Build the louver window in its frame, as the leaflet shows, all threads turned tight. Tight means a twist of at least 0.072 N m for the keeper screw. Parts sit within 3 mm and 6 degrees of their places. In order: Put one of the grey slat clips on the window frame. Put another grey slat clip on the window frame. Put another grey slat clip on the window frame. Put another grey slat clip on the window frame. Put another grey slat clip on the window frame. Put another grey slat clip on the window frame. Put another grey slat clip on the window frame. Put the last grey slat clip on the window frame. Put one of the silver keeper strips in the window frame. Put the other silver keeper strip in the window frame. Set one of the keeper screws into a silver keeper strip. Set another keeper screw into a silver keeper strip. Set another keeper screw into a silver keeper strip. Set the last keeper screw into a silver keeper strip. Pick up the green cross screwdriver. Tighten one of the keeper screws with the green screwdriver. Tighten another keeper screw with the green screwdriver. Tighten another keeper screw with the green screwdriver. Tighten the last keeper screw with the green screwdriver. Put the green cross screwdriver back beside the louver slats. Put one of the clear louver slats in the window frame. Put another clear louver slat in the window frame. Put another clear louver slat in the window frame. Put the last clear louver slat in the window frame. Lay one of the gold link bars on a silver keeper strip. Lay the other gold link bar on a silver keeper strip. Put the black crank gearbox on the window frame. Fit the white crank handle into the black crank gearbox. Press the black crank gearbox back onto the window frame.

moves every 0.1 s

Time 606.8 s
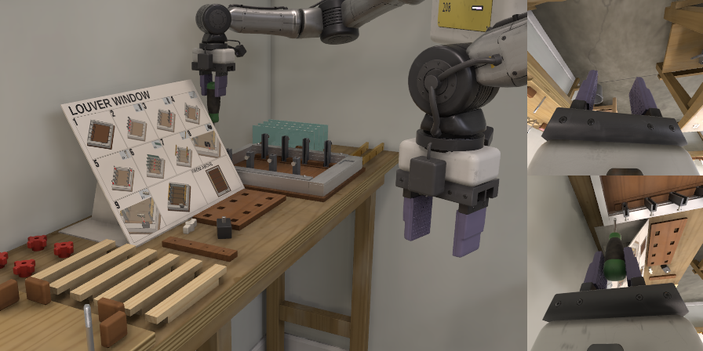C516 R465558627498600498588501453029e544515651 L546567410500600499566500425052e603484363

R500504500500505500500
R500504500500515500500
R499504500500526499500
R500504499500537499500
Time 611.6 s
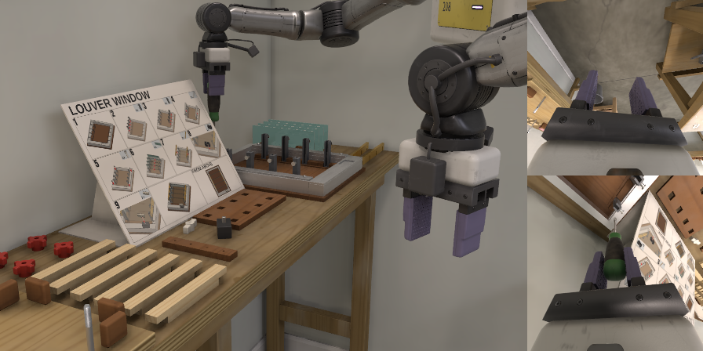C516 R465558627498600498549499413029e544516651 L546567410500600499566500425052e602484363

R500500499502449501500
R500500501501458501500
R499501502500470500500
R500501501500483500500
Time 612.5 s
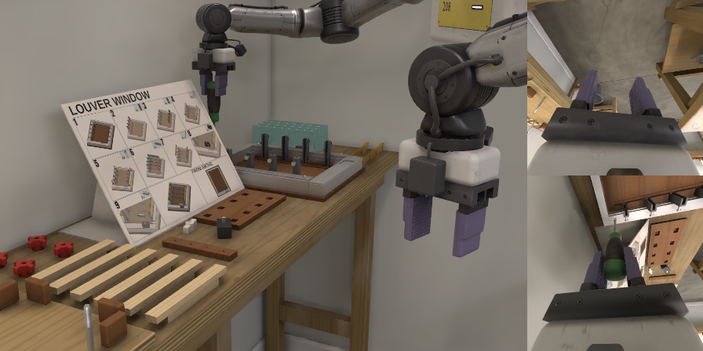C516 R465558627498600498588501453029e544514651 L546567410500600499566500425052e602484363

R500503500
R500504500
R500504500500501500500
R501504501500510500500
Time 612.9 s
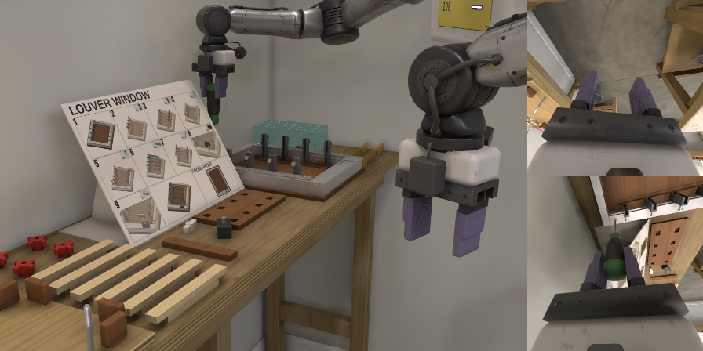C516 R465559627498600498587501451029e544515651 L546567410500600499566500425052e602484363

R500503501500520499500
R501503500500532499500
R501503500500541499500
R501503500500545499500
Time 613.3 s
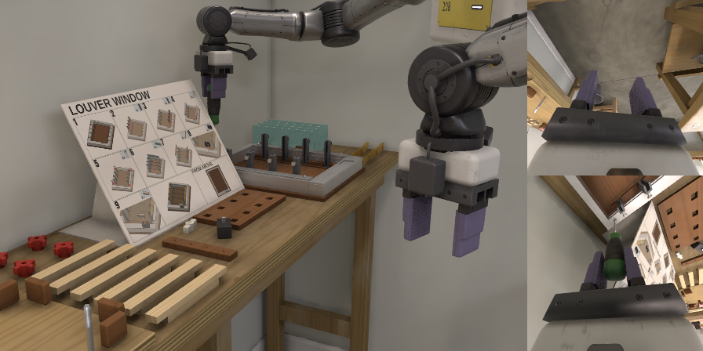C516 R465559627498600497554499416029e545516651 L546567410500600499566500425052e602484363

R499503500500546498500
R501503499500546499500
R501503500500546499500
R501504501499546499500
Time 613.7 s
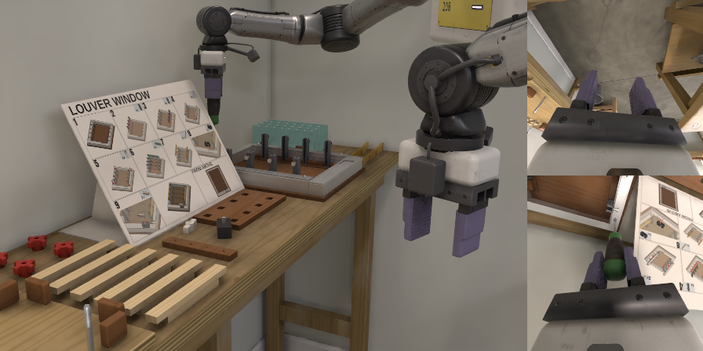C516 R465559627498600497489497401029e545519649 L546567410500600499566500425052e602484363

R501503501499546499500
R500503499500546499500
R500503499500546499500
R500504501499546499500
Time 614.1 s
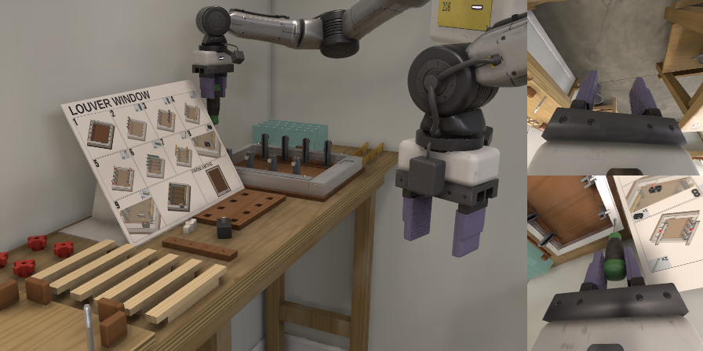C516 R465559627498600497430497429029e544522648 L546567410500600499566500425052e602484363

R500503501499546499500
R500503499500546499500
R500503500500546499500
R501503501499546500500
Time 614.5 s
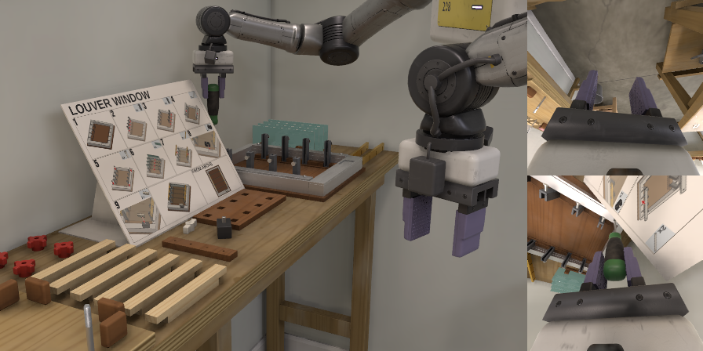C516 R464559627498600497401497488029e544526645 L546567410500600499566500425052e602484363

R501503501499546500500
R499503500500543499500
R499503500500535499500
R500503500500525500500
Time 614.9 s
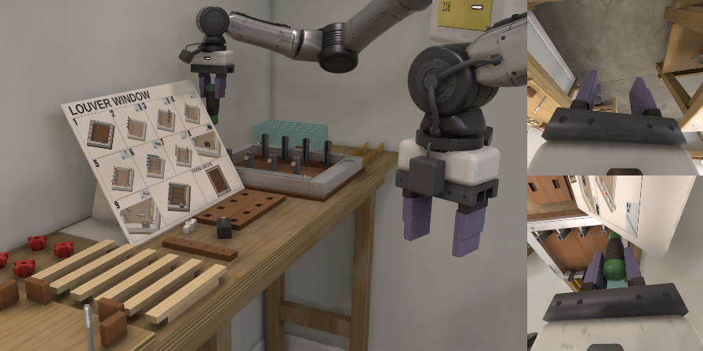C516 R464559627498600498409499542029e544531642 L546567410500600499566500425052e602484363

R501503500500513501500
R501503500
hold
hold
R499502499501499500500
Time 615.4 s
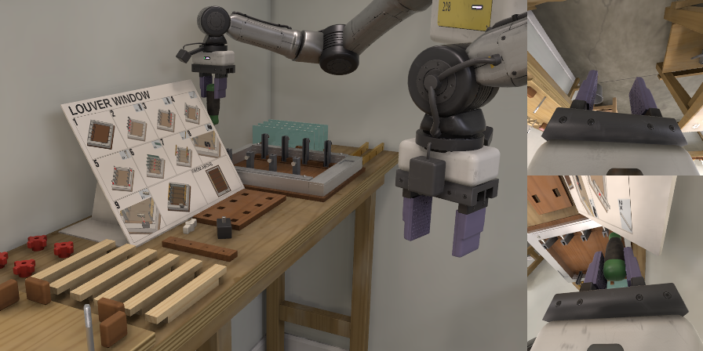C516 R464559627497600498413499549029e544532641 L546567410500600499566500425052e602484363

R500500500501497500500e500494506
R500499500
R500498501e502492507
R500496500
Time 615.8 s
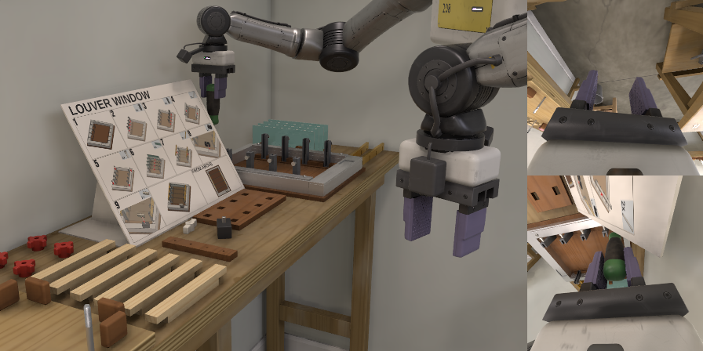C516 R464559627497600498411499546029e544529644 L546567410500600499566500425052e603484363

R500495501
R500496501500499500500
R500496500500498500500
R499497500500489500500
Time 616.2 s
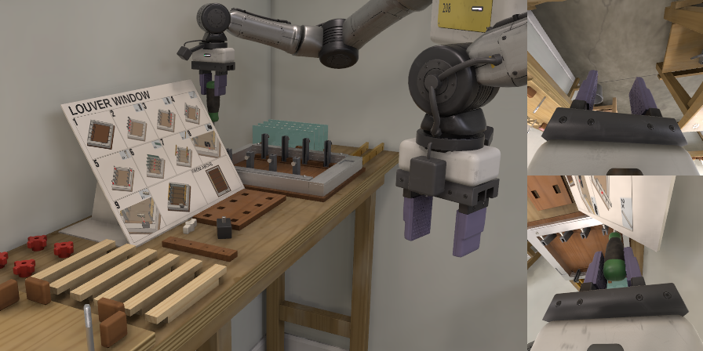C516 R465558627497600498411498546029e544528644 L546567410500600499566500425052e603484363

R501499500500477501500
R501500499501464501500
R501500500501453501500
R500499500501448501500
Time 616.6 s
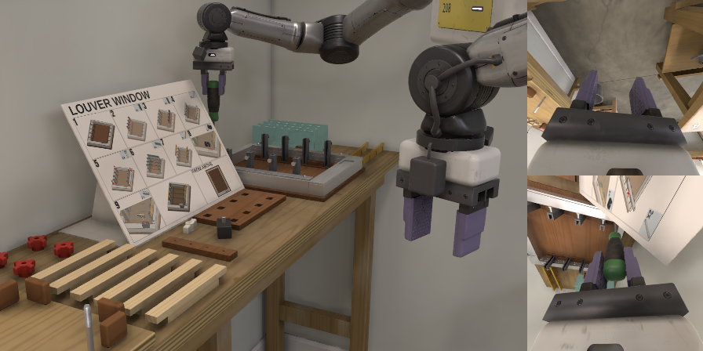C516 R465557627497600498400497497029e544525646 L546567410500600499566500425052e603484363

R500499500501447501500
R499500500501448500500
R498500500501448500500
R500499500501447501500
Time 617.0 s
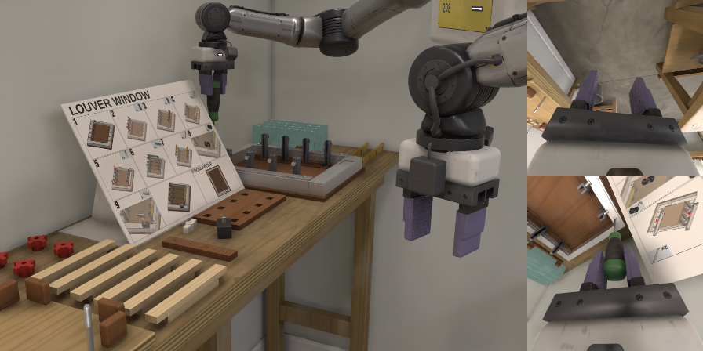C516 R464557627498600498431497428029e544521648 L546567410500600499566500425052e603484363

R501500500501447501500
R500500500501447501500
R500499501501447501500
R501500501501447501500
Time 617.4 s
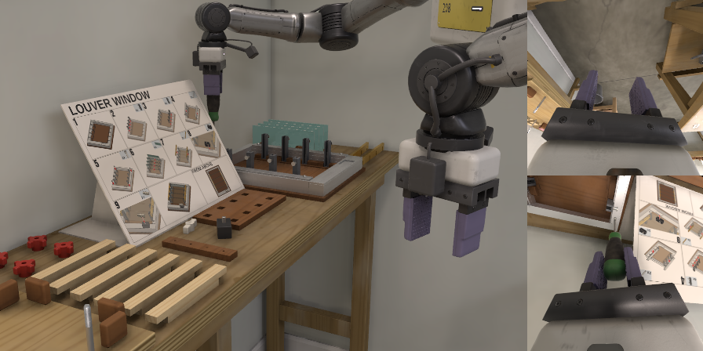C516 R465557627499600498502498400029e544518650 L546567410500600499566500425052e603484363

R501501500501447501500
R500501500501447501500
R500501500501449501500
R500501500501458501500
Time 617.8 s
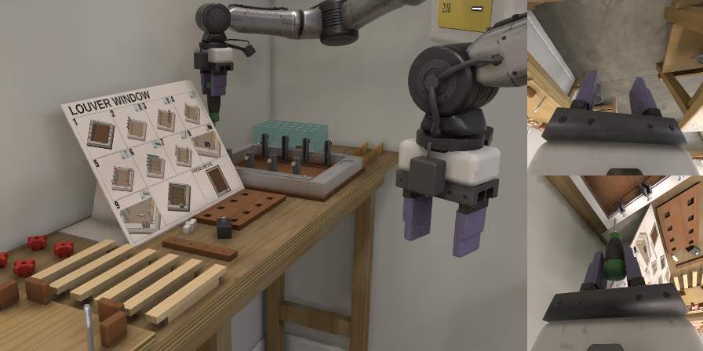C516 R465558627499600498565499424029e544515651 L546567410500600499566500425052e603484363

R500500499501469501500
R501500499501483501500
hold
hold
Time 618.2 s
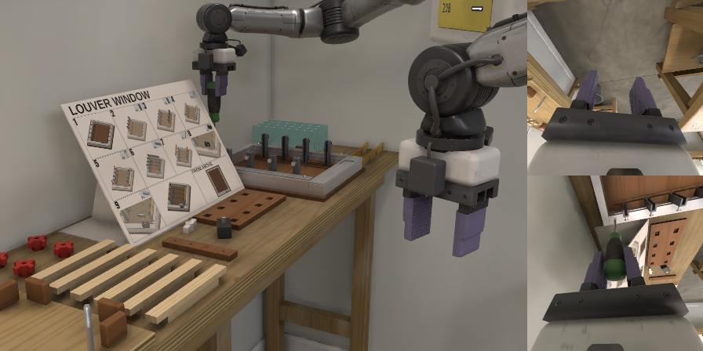C516 R465558627498600499589501454029e544514652 L546567410500600499566500425052e603484363

hold
hold
R500501500
R500503501
R500504500
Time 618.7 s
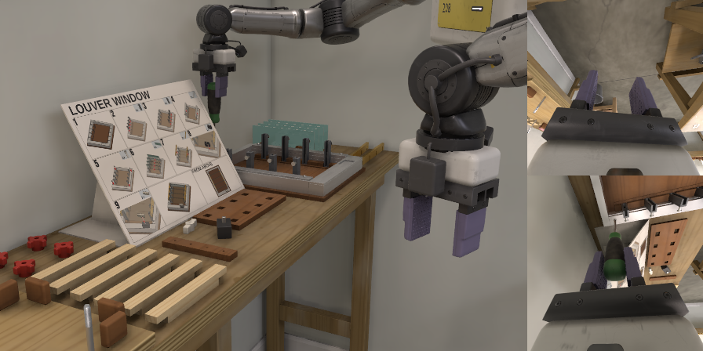C516 R465559627498600499588501453029e544515652 L546567410500600499566500425052e603484363

R500504500500501500500
R500504501499507500500
R501504501499514500500
R501504499500522500500
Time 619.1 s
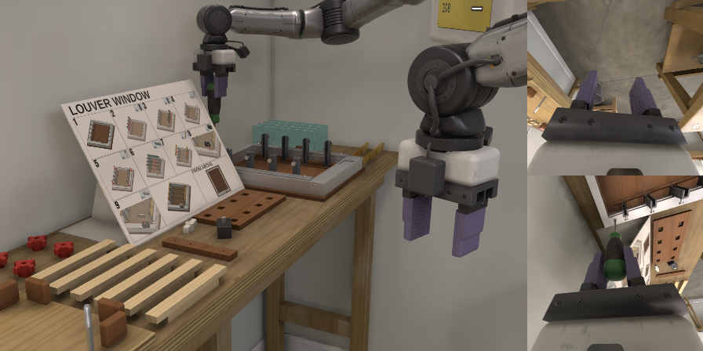C516 R465559628498600498581500441029e545515652 L546567410500600499566500425052e603484363

R500504498500529499500
R500503498500533499500
R500503500499534499500
R501504500499533500500
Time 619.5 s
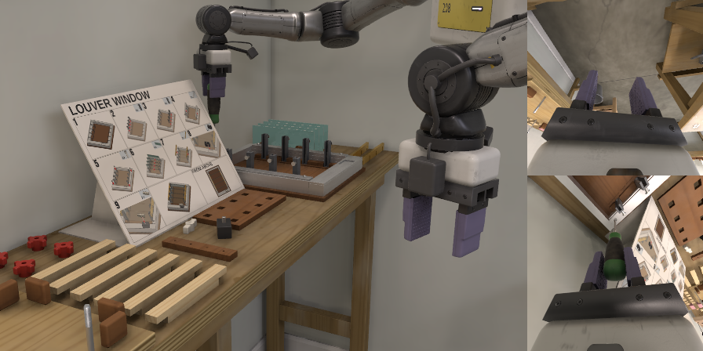C516 R465559627498600498545499411029e544517651 L546567410500600499566500425052e603485363

R500503500499533499500
R501503499500533499500
R502502500500533499500
R501503499500534499500
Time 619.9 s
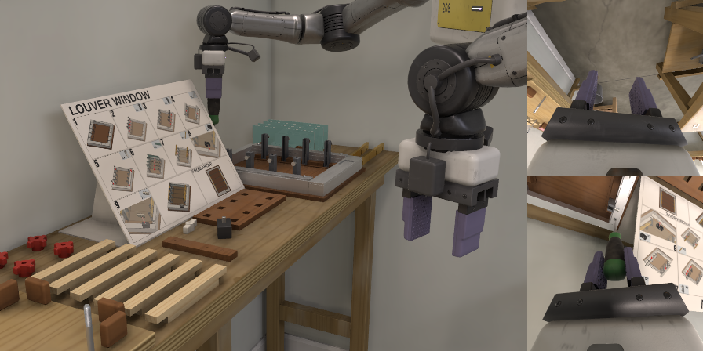C516 R465559627497600497498497400029e545519650 L546567410500600499566500425052e603484363

R500503499500533498500
R500503499500533498500
R501504501499533499500
R501503501499533499500
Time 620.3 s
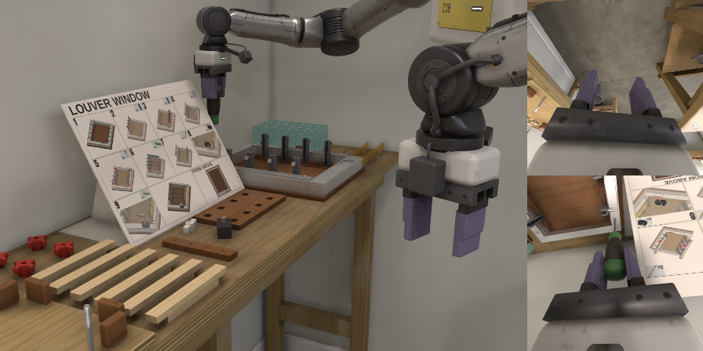C516 R465560627497600497452496413029e545521649 L546567410500600499566500425052e603484363

R501503501499533499500
R501503499500533499500
R501503499500533499500
R500503499500533499500
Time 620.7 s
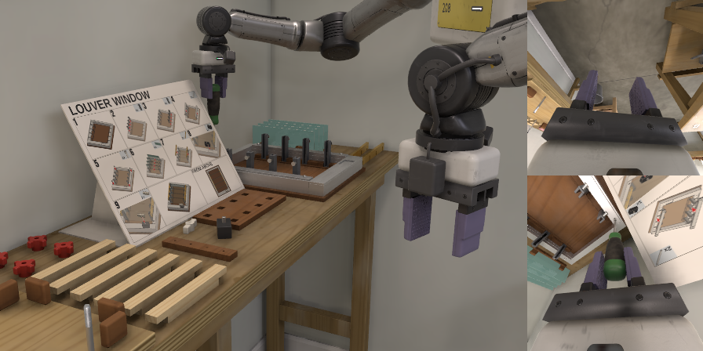C516 R465560627497600498420496440029e545524647 L546567410500600499566500425052e603484363

R500503501499533499500
R500504501499533499500
R500503499500534499500
R500503499500534499500
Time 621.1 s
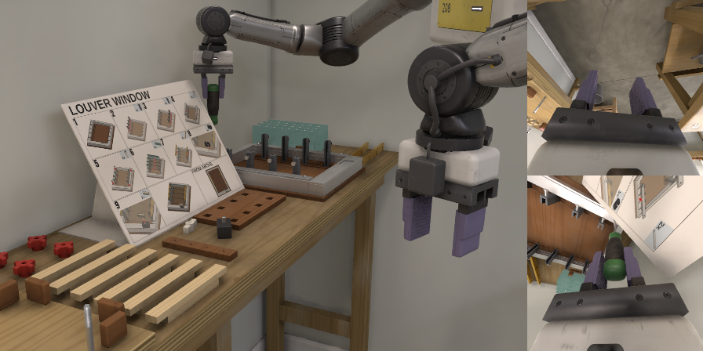C516 R464560627498600498400498491029e544527645 L546567410500600499566500425052e603484363

R501503499500533500500
R501503501499533500500
R501503501499532500500
R501503499500526500500
